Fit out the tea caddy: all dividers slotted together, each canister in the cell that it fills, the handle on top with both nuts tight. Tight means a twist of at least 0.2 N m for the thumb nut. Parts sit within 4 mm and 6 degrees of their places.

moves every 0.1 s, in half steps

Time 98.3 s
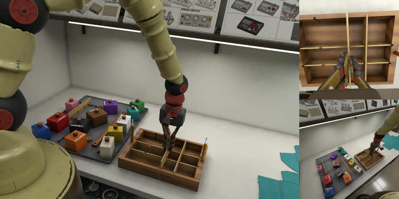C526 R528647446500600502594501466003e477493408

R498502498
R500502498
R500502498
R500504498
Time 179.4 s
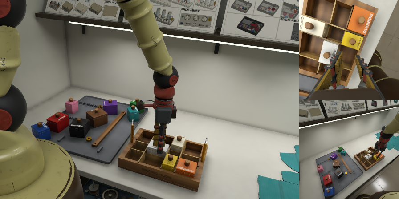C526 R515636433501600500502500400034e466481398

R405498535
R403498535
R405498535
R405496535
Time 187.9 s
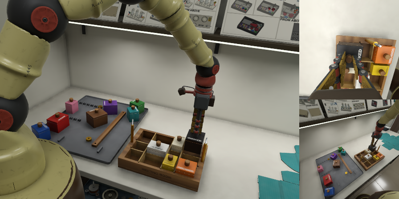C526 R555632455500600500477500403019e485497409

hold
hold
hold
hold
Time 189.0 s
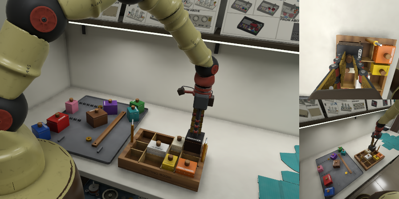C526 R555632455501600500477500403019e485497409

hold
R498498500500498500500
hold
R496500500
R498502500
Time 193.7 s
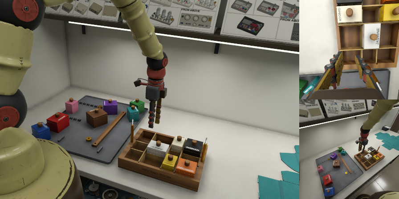C526 R509635475501600500464500407034e464489419

R409500534500508502500
R407500523500508502500
R404500513500508502500
R401496503502508502500
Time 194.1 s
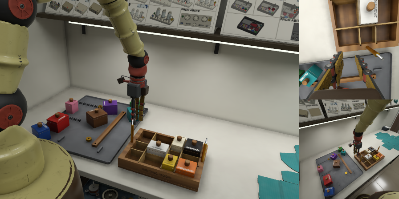C526 R490636480501600499459500409034e454487422

R402494497502508500500
R400496494502510502500
R402498495500510502500
R402498495500508502500
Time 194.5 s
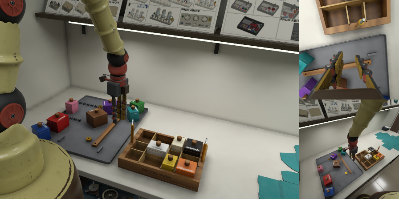C526 R470636479501600500453500412034e444483421

R400498492500508502500
R398496492502508502500
R400494494502508502500
R400494494500508502500
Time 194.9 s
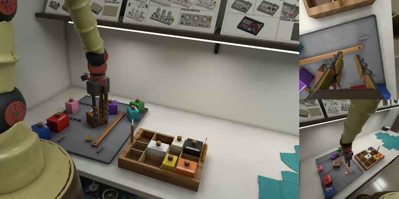C526 R450635479501600500448501415034e434481420

R398496492500508502500
R400496494500510502500
R400496496500510502500
R399496500500508502500
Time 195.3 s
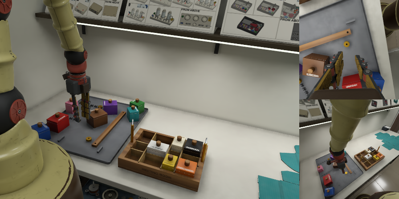C526 R430635478502600500443501418034e424479419

R397496500502508502500
R398496496502508502500
R400496494500508502500
R400498494500508502500
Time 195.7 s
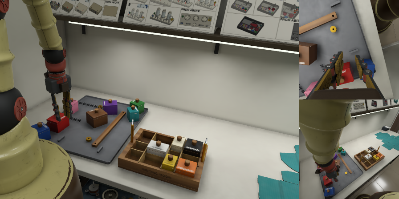C526 R409635478502600500438501421034e414479419

R400498498500510504500
R400498496500510504500
R404500497500508502500
R420524497502506502500
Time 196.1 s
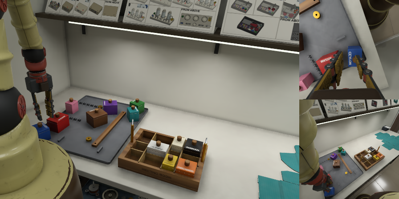C526 R390636478502600500434501425034e405480419

R442548497502504502500
R470554497500504502500
R490542501
R500522498
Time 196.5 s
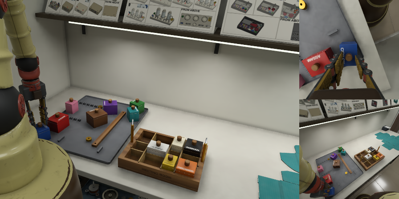C526 R384646478501600500432501427034e399486425

hold
hold
hold
hold
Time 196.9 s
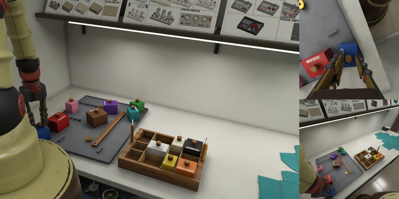C526 R384646478501600500432501427034e399487426

hold
hold
hold
hold
R503496494
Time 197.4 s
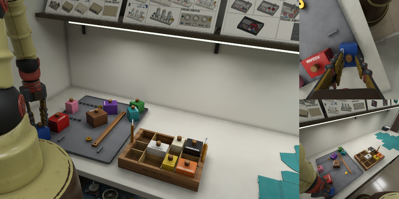C526 R384646478501600500432500427034e399487426

R505496493500500500466
hold
R502498496
hold
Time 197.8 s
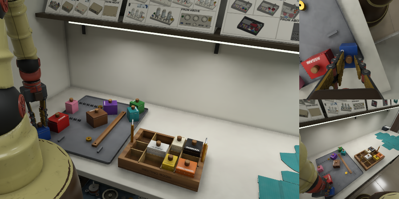C526 R385647477501600500432500427023e399487426

hold
hold
hold
hold
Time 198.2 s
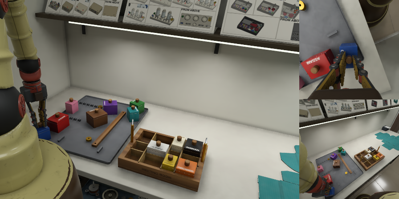C526 R385647477501600500432500427018e399487426

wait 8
R500472496
R498446496
R500418496
R503406492
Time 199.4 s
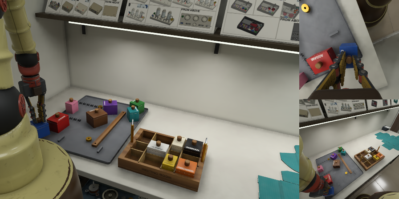C526 R385638477501600500432501427018e401481420

R515402492500498500500
R530414487
R557444480498496500500
R577476475498494500500
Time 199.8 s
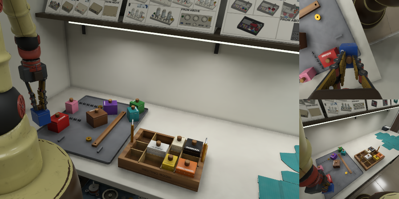C526 R391622475500600500433501426018e406472409

R592496468500494500500
R596498467500494498500
R597496465500494498500
R594494467500494498500
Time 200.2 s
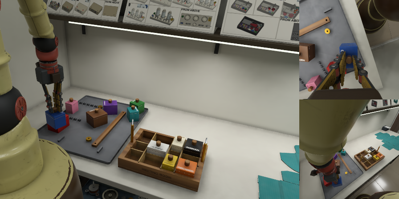C526 R409622469500600500437500423018e414470404

R594494467500494498500
R598496467498494498500
R598496467498492498500
R599496465
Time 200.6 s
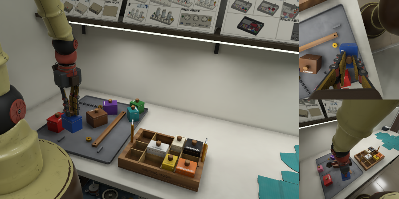C526 R429622463499600500440499420018e422469400

R596496467500494496500
R596494469500494496500
R596496471500492498500
R596496471500492498500
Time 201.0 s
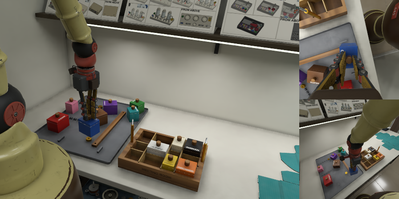C526 R448621457499600500444500417018e428468397

R598498469500494498500
R596496467500494496500
R596496467498494496500
R596496469498492496500
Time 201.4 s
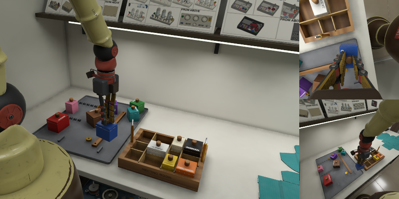C526 R467621451500600501447500415018e435469395

R598498469498494498500
R598500467500494498500
R598498469500494498500
R596496471500492498500
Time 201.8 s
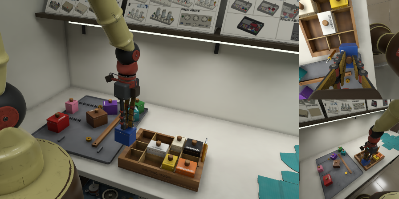C526 R486622445499600501451500413018e444470395

R597494479498492498500
R598496485498494498500
R600496487498494498500
R600498485500494498500
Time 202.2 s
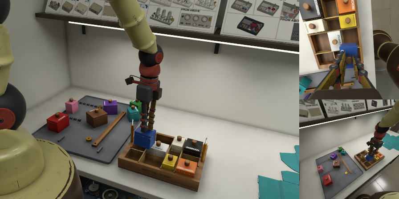C526 R505621442499600500455500411018e454473396

R598498485500494498500
R600498487500494498500
R600496489500494498500
R600498487500494498500
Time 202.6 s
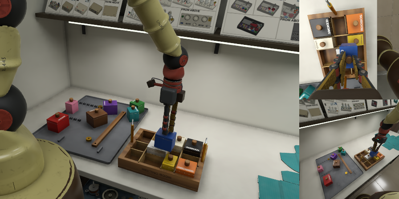C526 R525621440499600500459500409018e465478397

R598498487500492496500
R594500489500492496500
R580520491500494498500
R559542495
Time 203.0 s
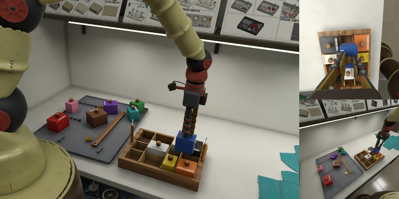C526 R544623438500600500464500407018e476484398

R532552498
R512542499
R500520500
R494504499
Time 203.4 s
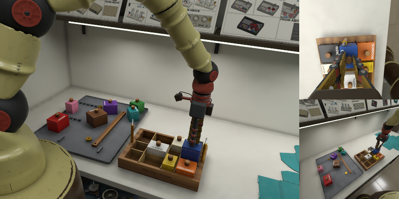C526 R549632438500600500464500407018e482490400

hold
hold
hold
hold
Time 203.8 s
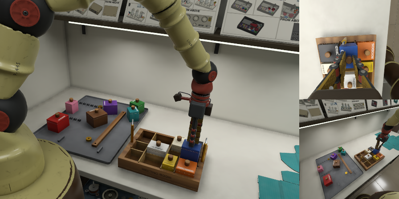C526 R549632438500600500464500407018e482490400

hold
R496496500
hold
hold
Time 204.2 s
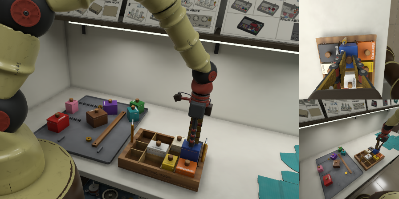C526 R549632438500600500464500407018e482490400

hold
R500496500
R500496502500498500500
R500498502
R498500500
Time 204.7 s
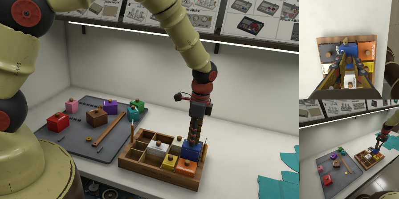C526 R549632438500600500465500406018e482491401

R498504500
R496506500
R498508500
R498508500
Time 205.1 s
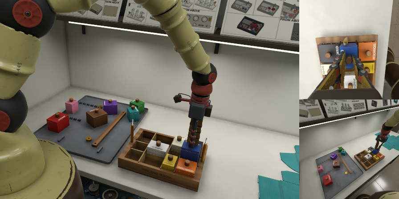C526 R549634439500600500465500406018e483491401

R498508498
R498508498
R498508498
R498510498
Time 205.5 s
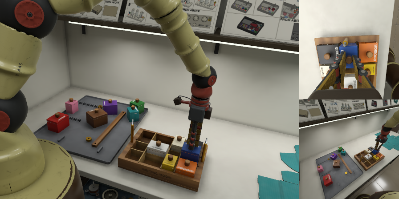C526 R549636438500600500465500406018e484493402

R498510498
R498508498
R498508500
R498508500
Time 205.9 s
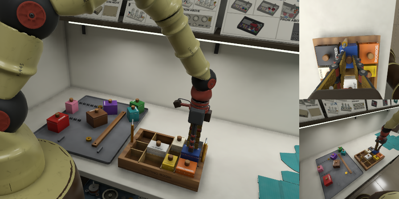C526 R549639438500600500465500406018e485494402

R498508500
R498508500
R496510500
R496510500
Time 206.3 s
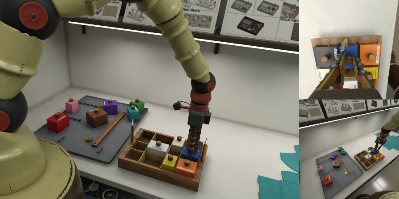C526 R549642438500600500465500406018e486496403

R498508500
R498506500
R498504498
hold
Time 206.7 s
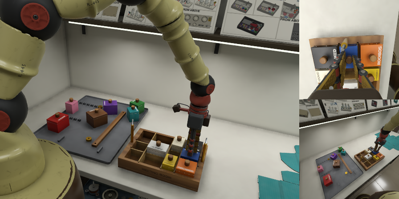C526 R549644438500600500465500406018e486497403

hold
hold
R498496500500500500516
hold
hold
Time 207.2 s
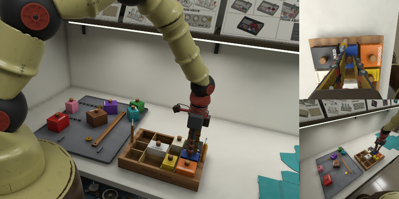C526 R549644438500600500465500406019e487497403

hold
hold
hold
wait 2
R498472500
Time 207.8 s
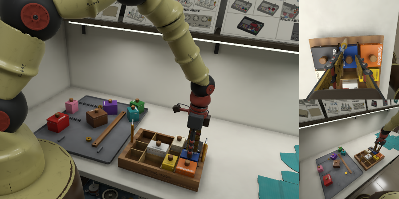C526 R549644438500600500465500406034e487497403

R494452503
R471446521
R441466539
R423480557
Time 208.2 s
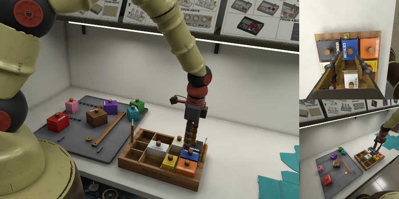C526 R544636442500600500465500406034e481492403

R418490565
R418494565
R420496563
R422496561
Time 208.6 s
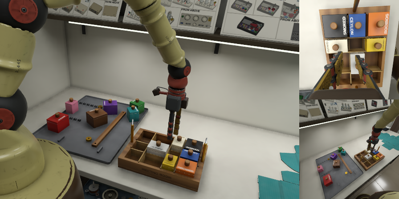C526 R528635455501600500465500406034e472489410

R420496561
R420496563
R418498563
R418498563
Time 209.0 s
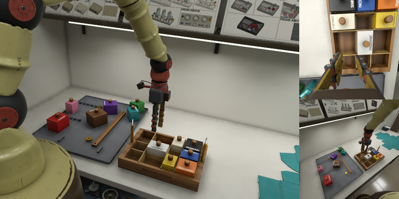C526 R512635468501600500465500406034e464488416

R416496561
R412494548
R406496533
R403496523
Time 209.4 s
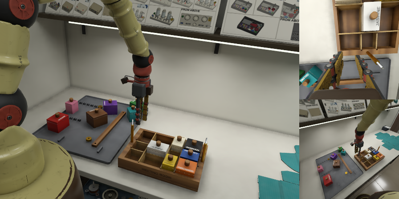C526 R495635479501600499465500406034e455487421

R401496519
R399496516
R397498516
R399498518
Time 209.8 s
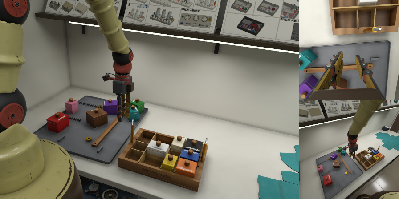C526 R474635483501600500465500406034e445484423

R403500519
R403498521
R401498521
R399498520
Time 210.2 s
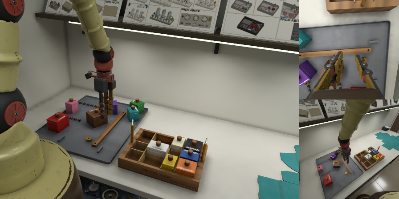C526 R455635488501600500465500406034e435484425

R399500518
R397498518
R397498516
R399496518
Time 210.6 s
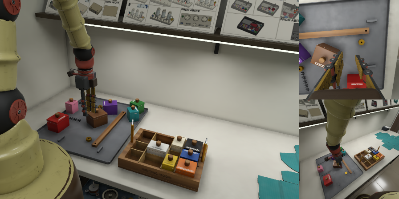C526 R434636492501600500465500406034e425484427

R401496519
R401496521
R403498519
R401496521
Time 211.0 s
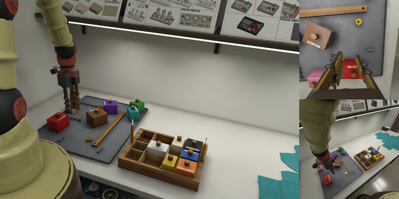C526 R414636497501600500465500406034e415485430

R403500519
R418520517
R442544511
R471554505
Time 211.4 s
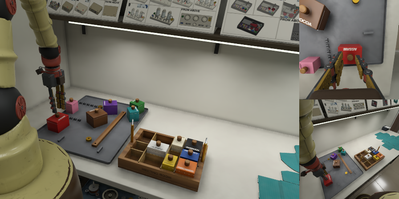C526 R397640501501600500465500406034e407489434

R492544501
R502522498
R502504496
hold
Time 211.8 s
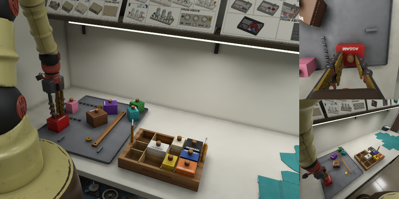C526 R396646501500600500465500406034e406493438

hold
hold
R501498494
R503498490500500500466
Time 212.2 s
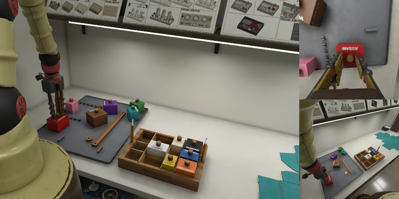C526 R396646501500600500465500406034e406493437

R503496490
hold
hold
hold
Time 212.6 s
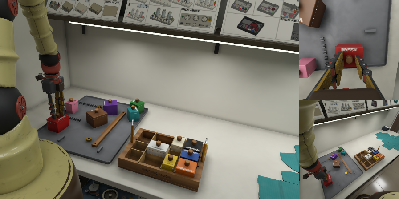C526 R397646500500600500465500406029e406493437

hold
hold
hold
hold
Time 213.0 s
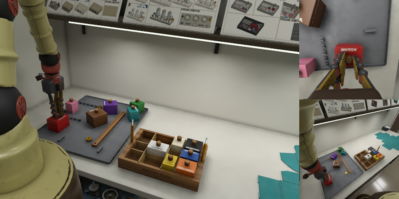C526 R397646500500600500465500406018e406493437

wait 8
R500496496
R501496494
hold
R501496494
hold
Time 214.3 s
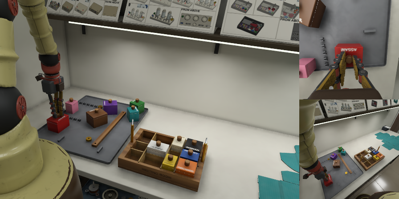C526 R397646500500600500465500406018e406493437

hold
hold
R500474498
R502448496
R500416498
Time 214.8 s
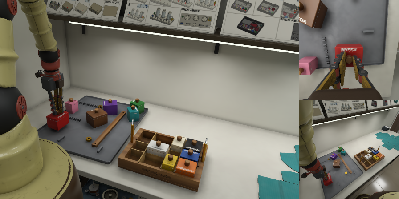C526 R397640500500600500465500406018e407490435

R501400494500498500500
R509398491500494500500
R524412481500488500500
R550444466500478500500
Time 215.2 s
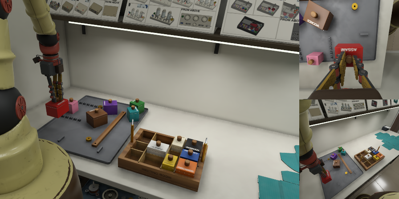C526 R400622497500600501470501405018e409480424

R574476450498470500500
R587496442498466498500
R587498442498466498500
R583496441500464498500
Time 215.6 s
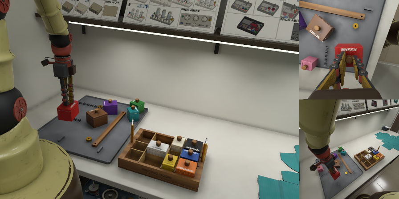C526 R417622486500600500493500400018e416475416

R581494443500464498500
R581494441500464498500
R583496441498464498500
R586498439498464498500
